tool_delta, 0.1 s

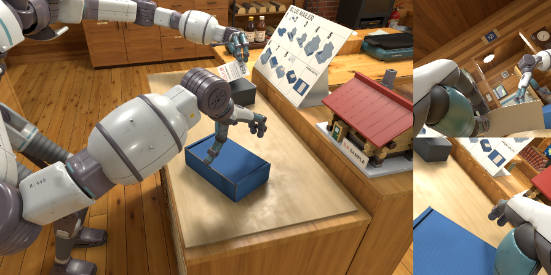R 72 493 660, 2 100 1, 75 -2 66, 119, tips 21 -36 139, 30 150 139, 5 151 140. L 135 426 1157, 14 52 -84, -8 86 51, 0, tips 21 -53 152, 30 -69 154, 6 -69 154. Base. Camera 1388, 0 57 82, 100 1 0

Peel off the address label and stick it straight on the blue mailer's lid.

R500499499500500500500t500500500i500500500m500500501 L500499500500500500500t500491497i500507497m500506497 B500500500
